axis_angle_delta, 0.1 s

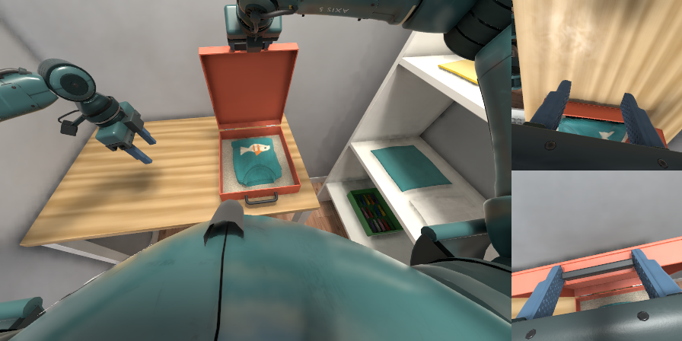R 632 -63 379, 82 0 -57, 0 -100 0, 80. L 479 249 182, 9 -18 -98, 100 2 9, 60. Base. Camera 103 -10 534, 60 -8 -80, -13 -99 0

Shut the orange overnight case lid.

right position: -4.0 0.1 -1.0; rotation: -0.10 0.99 -0.10 2.4; gripper: 7.7
left position: 0.0 0.0 0.0
base: 0.0 0.0 0.0
